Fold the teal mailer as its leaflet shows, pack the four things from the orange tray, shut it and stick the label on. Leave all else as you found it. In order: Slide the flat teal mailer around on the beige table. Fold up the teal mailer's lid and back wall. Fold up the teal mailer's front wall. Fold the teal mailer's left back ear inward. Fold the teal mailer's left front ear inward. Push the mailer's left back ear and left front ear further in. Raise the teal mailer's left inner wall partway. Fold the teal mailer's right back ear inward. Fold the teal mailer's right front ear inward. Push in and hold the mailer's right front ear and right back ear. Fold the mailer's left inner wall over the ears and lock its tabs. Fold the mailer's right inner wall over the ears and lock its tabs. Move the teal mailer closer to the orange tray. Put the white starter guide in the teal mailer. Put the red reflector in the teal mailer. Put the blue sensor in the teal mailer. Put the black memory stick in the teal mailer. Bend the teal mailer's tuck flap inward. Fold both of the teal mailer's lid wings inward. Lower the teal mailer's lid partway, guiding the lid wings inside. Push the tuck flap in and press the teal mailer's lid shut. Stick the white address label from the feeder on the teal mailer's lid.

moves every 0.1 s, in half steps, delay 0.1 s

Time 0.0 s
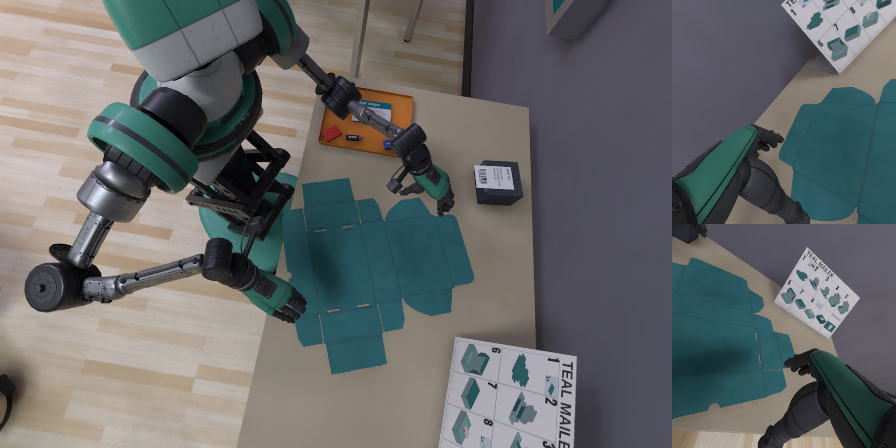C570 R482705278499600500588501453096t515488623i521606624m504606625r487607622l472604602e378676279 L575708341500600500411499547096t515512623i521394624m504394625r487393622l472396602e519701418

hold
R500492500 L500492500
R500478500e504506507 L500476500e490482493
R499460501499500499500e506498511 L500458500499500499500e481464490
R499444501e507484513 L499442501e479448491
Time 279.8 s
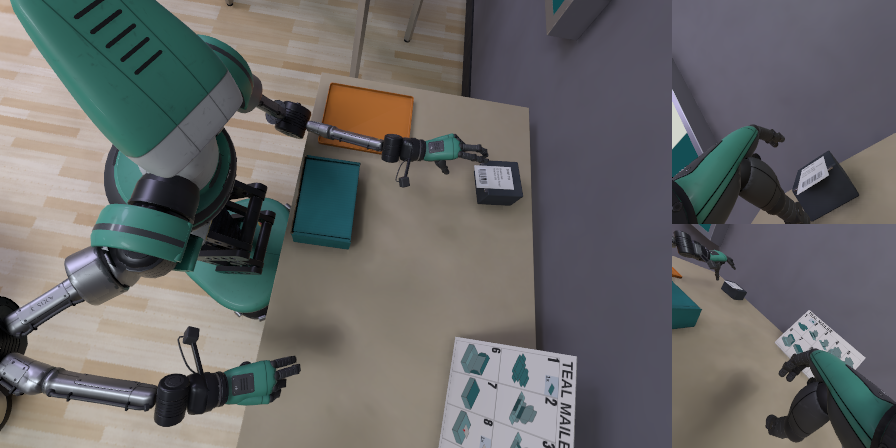C570 R482701238532594507594467511057t515511624i524582626m507583626r490540567l479539560e363657249 L608710371579562497438579503096t515512623i524394624m506394626r490460566l479461560e484721415

Le528458566
L500504500e527454559
Le528450555
R500500500 Le528446549
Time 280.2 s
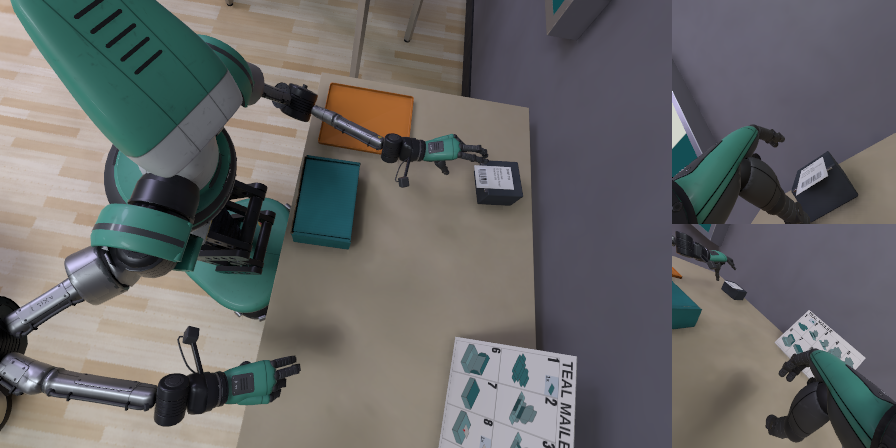C570 R482701238532594507594467511057t515511624i524582626m507583626r490540567l479539560e363657249 L608710371579561497439579503096t515512623i524394624m506394626r490460566l479461560e489713426

L500502500e528444543
L499502501e526442536
L499504501500500503500e525440532
Le525442526
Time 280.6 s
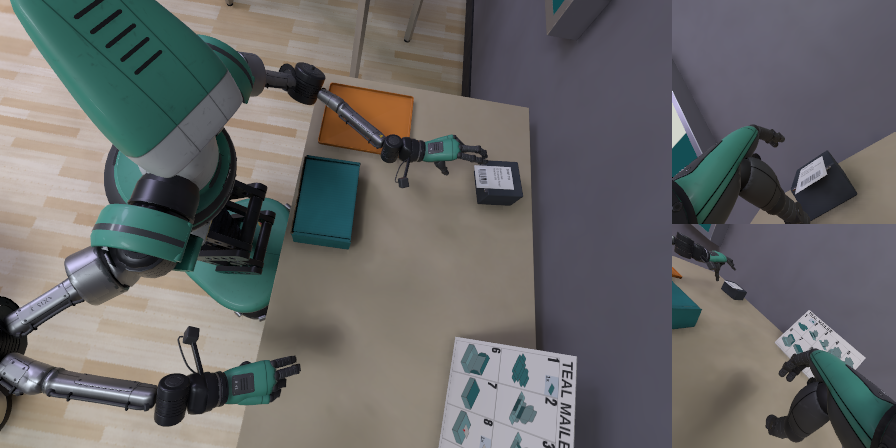C570 R482700238532594507594467511057t515511624i524582626m507583626r490540567l479539560e363657249 L608710371579561497439579503096t515512623i524394624m506394626r490460566l479461560e495701434

hold
hold
L500500500
hold
hold
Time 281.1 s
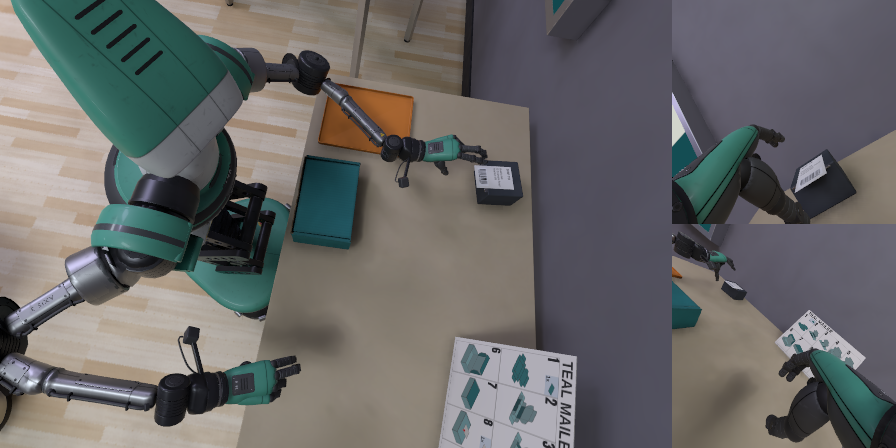C570 R482701238532594507594467511057t515511624i524582626m507583626r490540567l479539560e363657249 L609710371579562497438579503096t515512623i524394624m506394626r490460566l479461560e496697436

L513528498t500499500i500503501m500501500e504506487
L525556497500498500500t500494502i500509501m500507500e506514470
L535566495t500488501i500514501m500512500e510520457
L540552496t500485501i500512500m500511500e512516456
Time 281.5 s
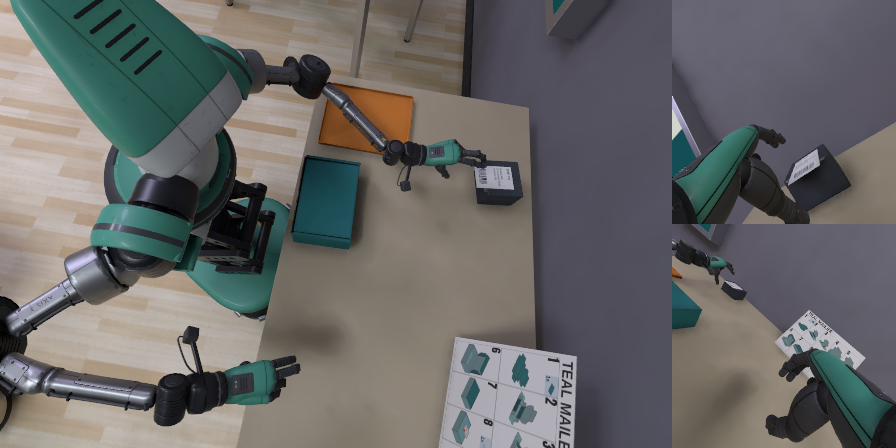C570 R482700238532594507594467511057t515511624i524582626m507583626r490540567l479539560e363657249 L613718371579562497438579502090t515507624i524404626m506400626r490460566l479461560e498699431

L540536496500498500500t500488500i500510500m500511500e515508456
L540522496t500490500i500511500m500512500e516502457
L541510498t500488500i500511500m500512500e518496459
L540506499t500488500i500511500m500512500e516494463
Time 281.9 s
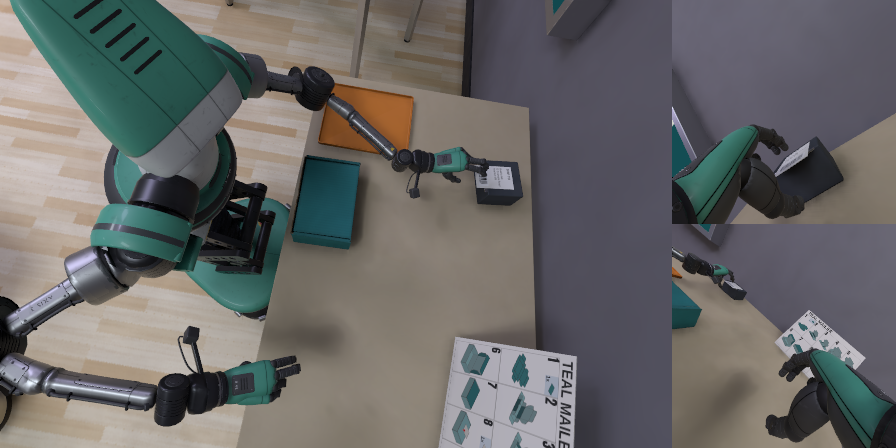C570 R482701238532594507594467511057t515511624i524582626m507583626r490540567l479539560e363657249 L621724370578562498438578502060t515492625i524418626m506415626r490460566l479461560e501700422

L525500500t500490500i500510500m500512500
Lt500492500i500505500m500505500
Lt500498500i500504500m500505500
Lt500497500i500501500
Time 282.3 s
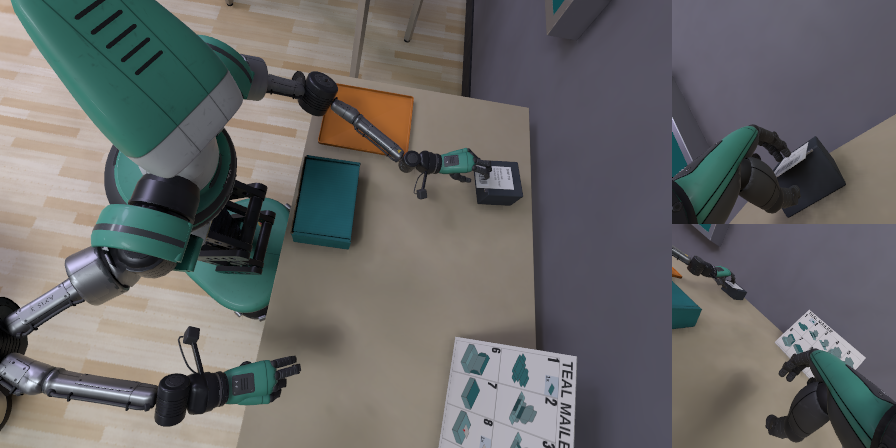C570 R482701238532594507594467511057t515511624i524582626m507583626r490540567l479539560e363657249 L624724370578562498438578502040t515481625i524426626m506425626r490460566l479461560e502699419

L500500500t500498499i500503499m500504499r500500499
Lt501489498i499506499m500507498r500500498l500500498
Lt500499500i500499500m500501500r500499500l500500501
Li500498501m500498501r500500501l500500501
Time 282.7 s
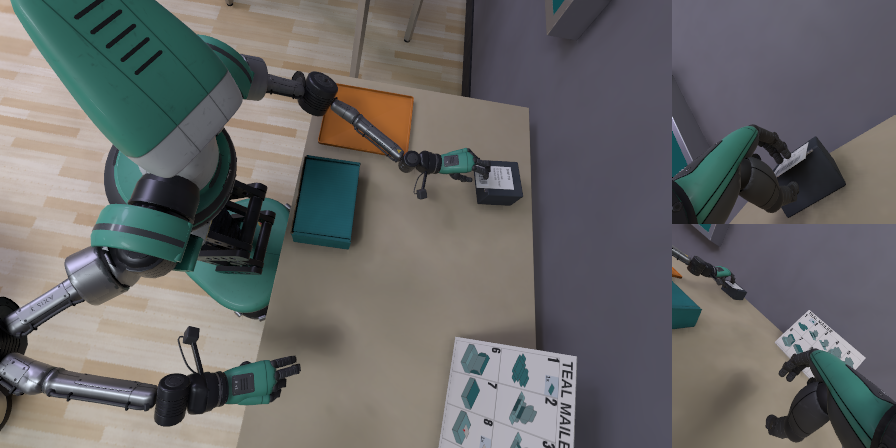C570 R482701238532594507594467511057t515511624i524582626m507583626r490540567l479539560e363657249 L624724370578562498438578502029t516474623i523431625m506431624r490460565l479461559e502699419

Lt499501501i501501501m500501501r500500501l500500501
Lt500496500i500505500m500505500
Li500507500
Lt500495500i500507500m500505500
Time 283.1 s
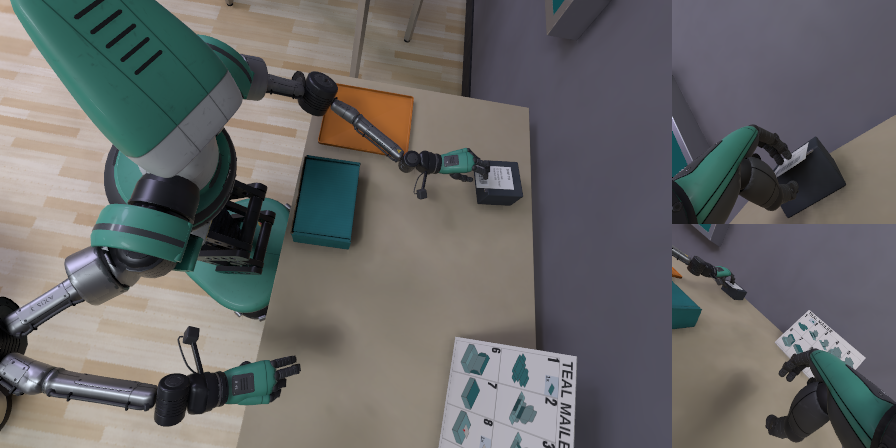C570 R482701238532594507594467511057t515511624i524582626m507583626r490540567l479539560e363657249 L624724370578562498438579502026t515474624i524433626m506433625r490460566l479461560e502699419

Lt500496500i500506500m500505500
Lt500496500i500507499m500505500
Lt500496500i500507500m500505500
Lt500496500i500506500m500505500
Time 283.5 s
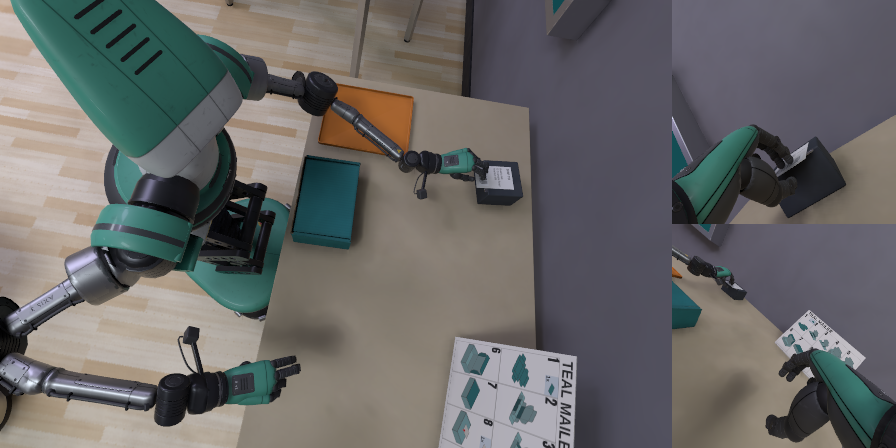C570 R482701238532594507594467511057t515511624i524582626m507583626r490540567l479539560e363657249 L624724370578562498438579502015t515470624i524441626m506439625r490460566l479461560e502699419

Lt500496500i500500499m500505500
Lt500496500i500499499m500505500
Lt500496500m500500499
Lt500495500m500500499
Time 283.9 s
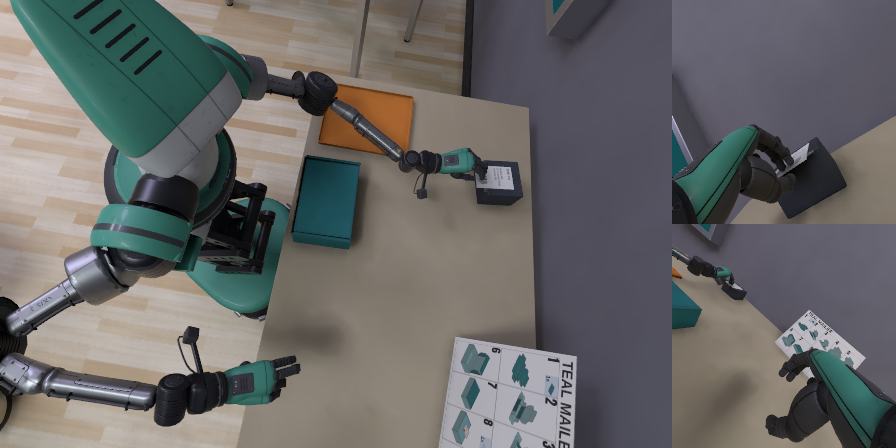C570 R482701238532594507594467511057t515511624i524582626m507583626r490540567l479539560e363657249 L624724370579562498438579502009t515465624i524441625m506442626r490460566l479461560e502699419

Lt500495500
Lt500495500
Lt500495500
Lt500498499i499501500m500502499
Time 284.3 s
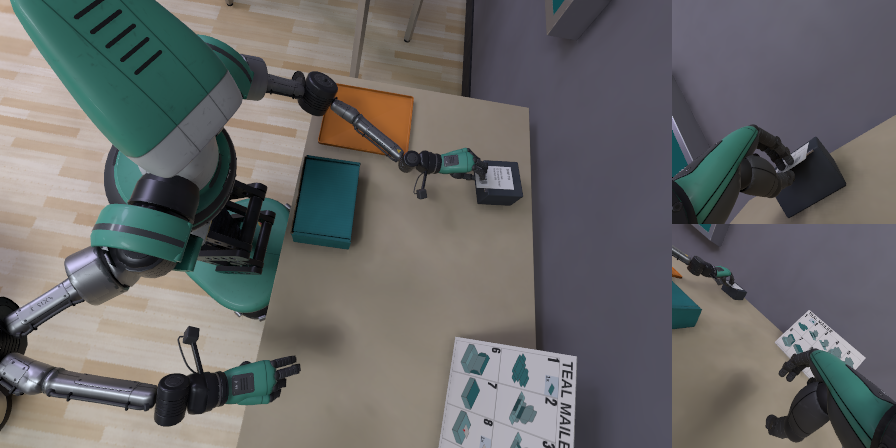C570 R482701238532594507594467511057t515511624i524582626m507583626r490540567l479539560e363657249 L624724370579562498438579502005t515461625i524441625m506440625r490460566l479461560e502699419

Lt500492497i499504499m500505498r500499498l500500498
Lr500500497
Lt501490496i499505498m500507497l501500497
Lt501490496i499506498m499508497r500500497
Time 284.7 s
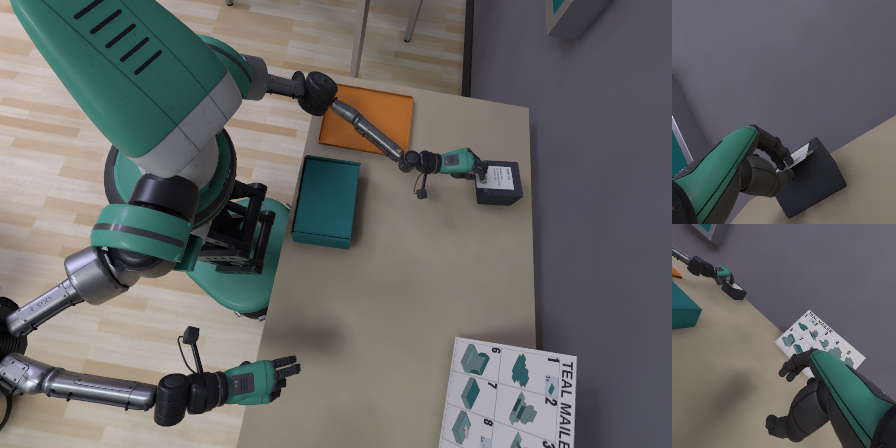C570 R482701238532594507594467511057t515511624i524582626m507583626r490540567l479539560e363657249 L624724370579562498438579502002t515458624i523442625m507440625r490460564l479461558e502699419

Lt501490496m499509497r500500497l501499497
Lt501490496i499507498m499510496
Lt501489496r500500497l500500498
Lt502488496i499508498m500510496l500500498
